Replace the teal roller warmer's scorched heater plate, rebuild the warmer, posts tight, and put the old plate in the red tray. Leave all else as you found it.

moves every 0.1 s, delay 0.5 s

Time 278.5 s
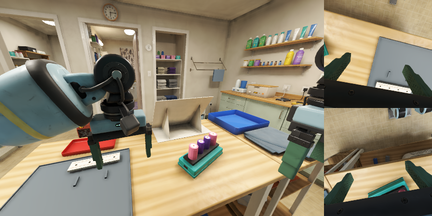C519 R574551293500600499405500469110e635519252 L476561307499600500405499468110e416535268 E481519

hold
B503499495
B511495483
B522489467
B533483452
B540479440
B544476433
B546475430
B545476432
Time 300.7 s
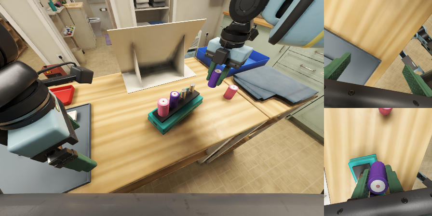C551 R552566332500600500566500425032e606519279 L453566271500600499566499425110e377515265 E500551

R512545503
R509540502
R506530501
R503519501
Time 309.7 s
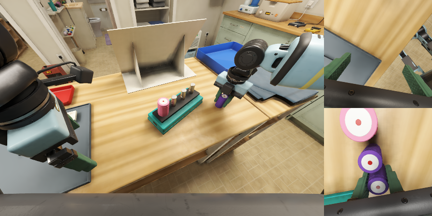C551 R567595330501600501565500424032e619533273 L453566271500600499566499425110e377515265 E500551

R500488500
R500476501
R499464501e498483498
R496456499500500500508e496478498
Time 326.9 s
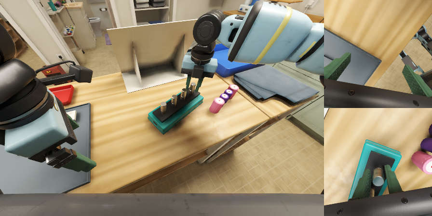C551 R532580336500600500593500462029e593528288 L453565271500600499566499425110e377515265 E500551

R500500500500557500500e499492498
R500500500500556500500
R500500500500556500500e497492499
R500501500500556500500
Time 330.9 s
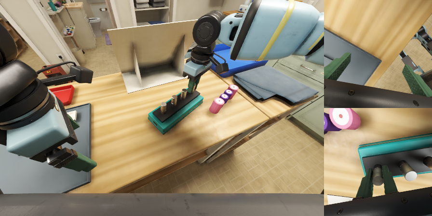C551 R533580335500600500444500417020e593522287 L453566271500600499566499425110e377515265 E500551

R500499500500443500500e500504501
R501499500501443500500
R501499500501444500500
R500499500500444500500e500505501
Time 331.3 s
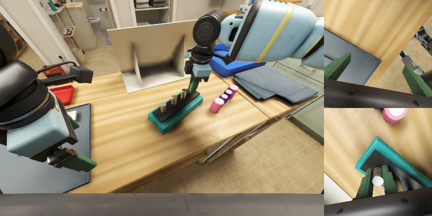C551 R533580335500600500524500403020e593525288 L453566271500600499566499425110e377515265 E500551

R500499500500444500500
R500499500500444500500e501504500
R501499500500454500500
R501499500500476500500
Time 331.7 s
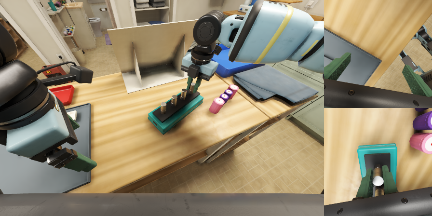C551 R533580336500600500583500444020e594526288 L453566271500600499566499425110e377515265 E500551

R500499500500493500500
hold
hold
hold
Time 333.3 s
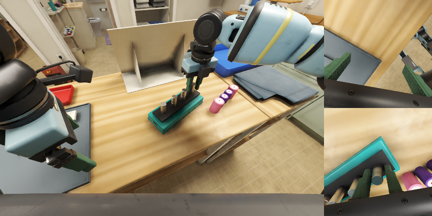C551 R532579336500600501594500533030e594529288 L453565271500600499566499425110e377515265 E500551

R500499500500556500500
R500500500500556500500e499494499
R500501500500556500500
R500500500500556500500e498492499
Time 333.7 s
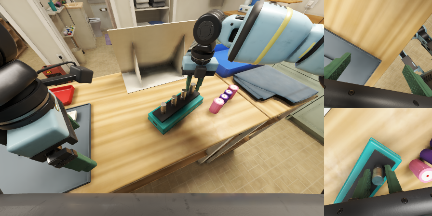C551 R533580336500600500596500472030e593527288 L453566271500600499566499425110e377515265 E500551

R500500500500556500500
R500499500500556500500
R500500499500557500500e498493499
R500500500500557500500
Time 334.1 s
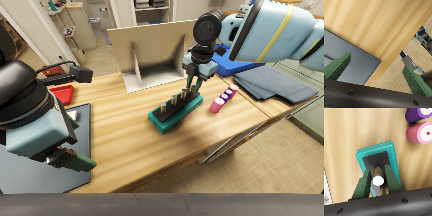C551 R533580336501600500544500410030e593525288 L453565271500600499566499425110e377515265 E500551

R500500500500556500500
R500501500500556500500e498492498
R500500500500556500500
R500499500500556500500
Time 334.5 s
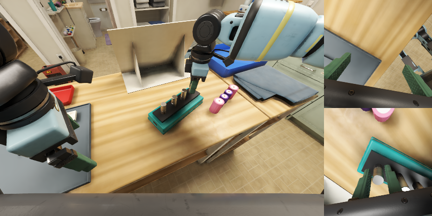C551 R533580335501600500474500404030e593524288 L453566271500600499566499425110e377515265 E500551

R500500500500556500500e498492498
R500501500500556500500
R500500500500556500500e496490498
R500500500500557500500
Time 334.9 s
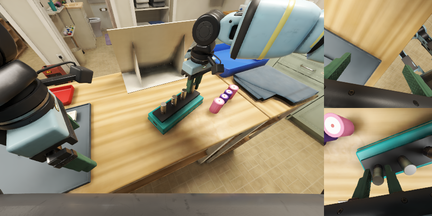C551 R532580335501600500407500465030e592519287 L453565271500600499566499425110e377515265 E500551

R500499500500557500500
R500500500500556500500e497490497
R500500500500556500500
R500500500501546500500
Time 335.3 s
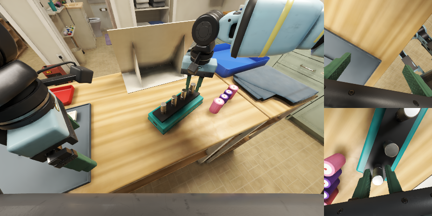C551 R532580335500600499411501545030e590516286 L453566271500600499566499425110e377515265 E500551

R500500500500524500500
hold
R500500500
R500500500500500500487
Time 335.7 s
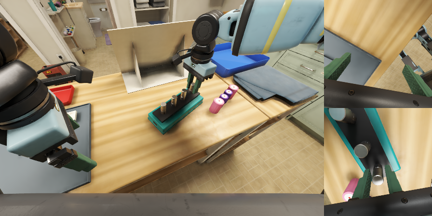C551 R532580335500600499464501593030e589514285 L453566271500600499566499425110e377515265 E500551

hold
R500500500
hold
R500500500500489500500
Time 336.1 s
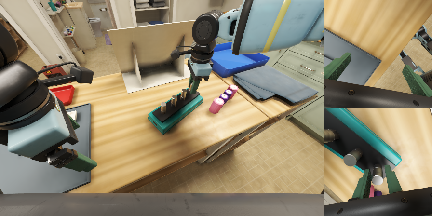C551 R532580336500600499495501600030e588512285 L453566271500600499566499425110e377515265 E500551

R500500500500467500496e502503500
R500500500500451500500
R500500501500445500500
R500500501500444500500e504509502
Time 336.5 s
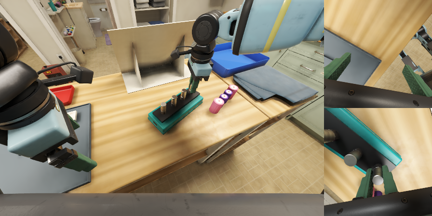C551 R532580336500600499495501600020e588512285 L453566271500600499566499425110e377515265 E500551

R500500500500444500500
R500500500500443500500e503506501
R500500500500443500500
R500500500500444500500
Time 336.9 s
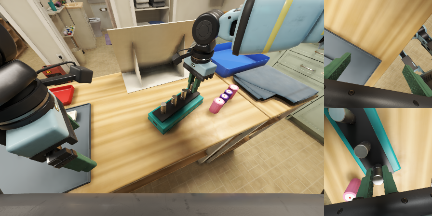C551 R532580335500600499446500584019e589513285 L453565271500600499566499425110e377515265 E500551

R501500500500444500500e503506501
R501500500500444500500
R501500500500444500500
R500500500500443500500e501507502
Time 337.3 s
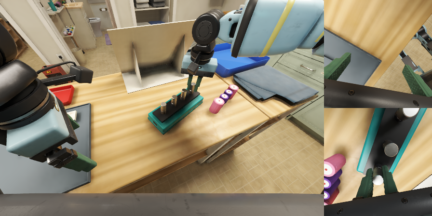C551 R532580335500600500400500506019e591518286 L453566271500600499566499425110e377515265 E500551

R500500501500444500500
R500500501500444500500e501505501
R501500501500444500500
R501500501500444500500e501505501
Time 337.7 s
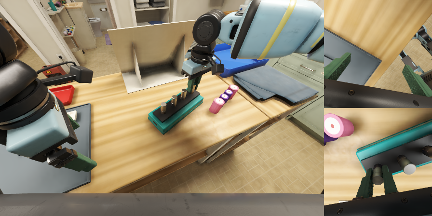C551 R533580335500600500421500438019e592520287 L453566271500600499566499425110e377515265 E500551

R501500501500444500500
R501500501500443500500e502505500
R500500501500443500500
R500500501500444500500
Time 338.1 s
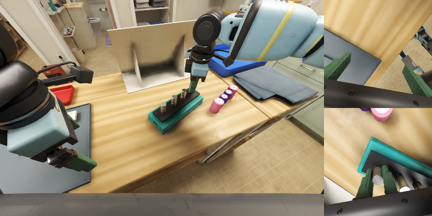C551 R533580335500600500493500400019e593524288 L453566271500600499566499425110e377515265 E500551

R500500501501444500500e500504501
R500500501501444500500
R500500501500444500500e499502501
R500501501500454500500
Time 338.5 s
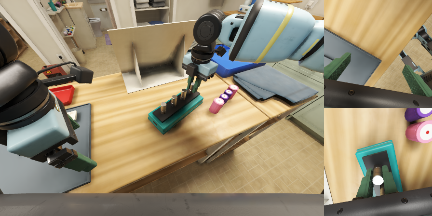C551 R533580336500600500576500435019e593527288 L453566271500600499566499425110e377515265 E500551

R500501501500476500500
R500501501500493500500
hold
hold
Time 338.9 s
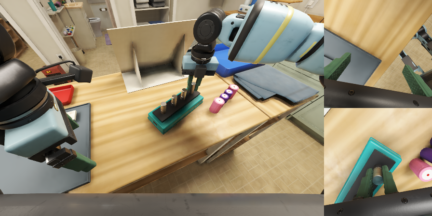C551 R532579336500600500600500502019e593528288 L453565271500600499566499425110e377515265 E500551

R500501501500500500514
R500501501500500500510
hold
hold
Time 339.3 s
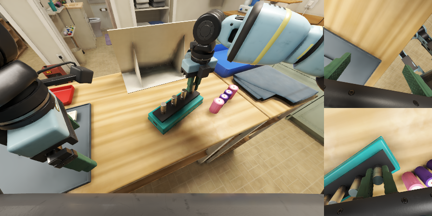C551 R532580336500600500594500534019e593529289 L453566271500600499566499425110e377515265 E500551

R500500500500511500500
R500500500500533500500
R500500500500549500500e501494498
R500500500500555500500
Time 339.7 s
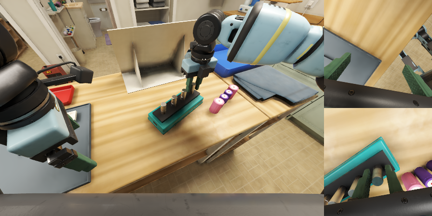C551 R532580336500600500594500534029e593529289 L453566271500600499566499425110e377515265 E500551

R500499500500556500500
R500499500500557500500e499493499
R500499500500557500500
R500499500500556500500
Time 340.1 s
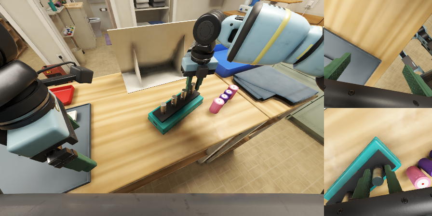C551 R532580336500600500600500493029e593528288 L453566271500600499566499425110e377515265 E500551

R500500499500556500500e499494499
R500500500500556500500
R500500500500556500500e498493499
R500500500500556500500
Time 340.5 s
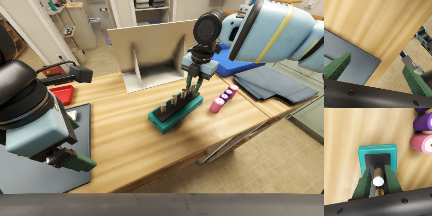C551 R533579336500600500562500421029e593526288 L453565271500600499566499425110e377515265 E500551

R500500500500556500500e498493499
R500500500500557500500
R500500500500557500500e497492499
R500500500500556500500
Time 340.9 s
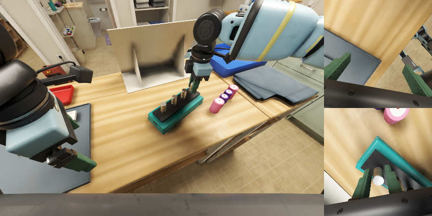C551 R533579335500600500494500400029e593524288 L453565271500600499566499425110e377515265 E500551

R500500500500556500500e497493499
R500500500500556500500
R500500500500556500500e497491498
R500500500500556500500
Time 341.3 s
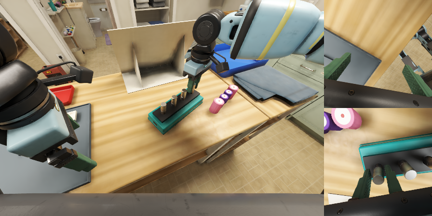C551 R533580335501600500422500438029e592521287 L453566271500600499566499425110e377515265 E500551

R500499500500556501500e497489497
R500500500500556500500
R500499500500557500500
R500500500500557500500e497491497
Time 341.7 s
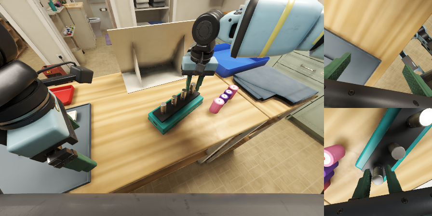C551 R532580335500600499403501526029e591517286 L453566271500600499566499425110e377515265 E500551

R500500500500546500500
R499500499500524500500
R500500500
hold
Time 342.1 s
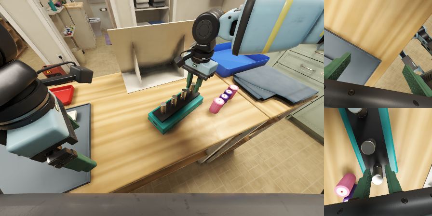C551 R532579335500600499445500584029e590514286 L453566271500600499566499425110e377515265 E500551

R500500500500499500486
R500500500
hold
hold
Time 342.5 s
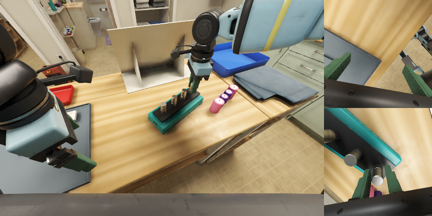C551 R532579336500600500495500600029e588511285 L453565271500600499566499425110e377515265 E500551

R500500501500490500500
R500500501500468500494
R500500501500451500500e503507502
R500500501500444500500
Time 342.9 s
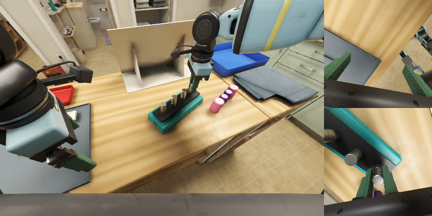C551 R532579336500600500494500600020e588511285 L453565271500600499566499425110e377515265 E500551

R500500501500443500500e503508502
R500500501500443500500
R500500501500443500500e504508501
R500500501500444500500
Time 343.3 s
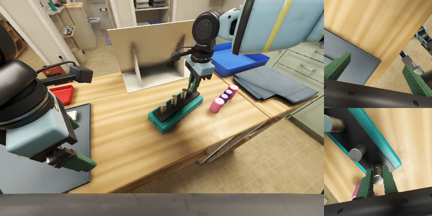C551 R532579335500600499465501594020e589513285 L453565271500600499566499425110e377515265 E500551

R500500501500444500500e503507501
R500500501500443500500
R500500501500443500500e502506501
R500500501500443500500
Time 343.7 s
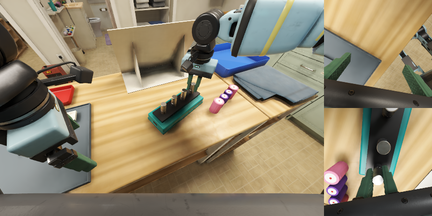C551 R532579335500600499404500527019e591517286 L453566271500600499566499425110e377515265 E500551

R500500501500443500500
R500500500500444500500e502506501
R500500500500444500500
R500500500500444500500e501504501
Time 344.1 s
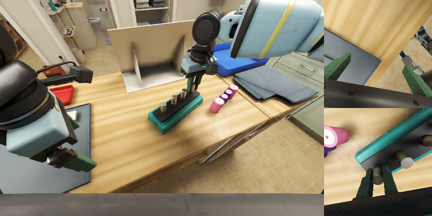C551 R532579335500600500415500447019e592520287 L453565271500600499566499425110e377515265 E500551

R500500501500444500500
R500500500500443500500
R501500500500443500500e501505501
R501500500500444500500
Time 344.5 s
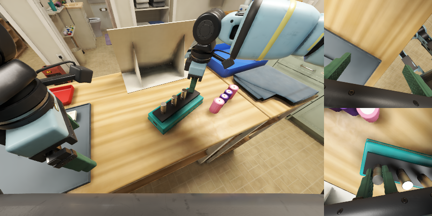C551 R533579335501600500472500404019e593523287 L453565271500600499566499425110e377515265 E500551

R501500500500444500500
R500500500500444500500e501504500
R500500500500444500500
R500500500500443500500
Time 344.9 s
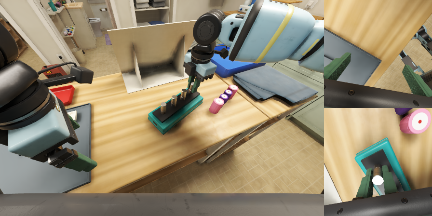C551 R533580336500600500553500415019e593526288 L453566271500600499566499425110e377515265 E500551

R500499501500454500500e499503501
R499497501500476500500
R500496500501493500500
R500498500
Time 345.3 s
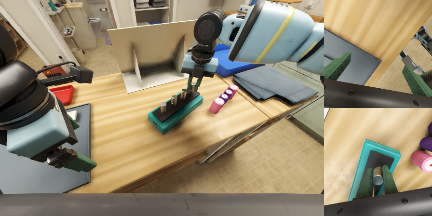C551 R532579336500600500598500481019e594527288 L453565271500600499566499425110e377514265 E500551

hold
hold
hold
hold
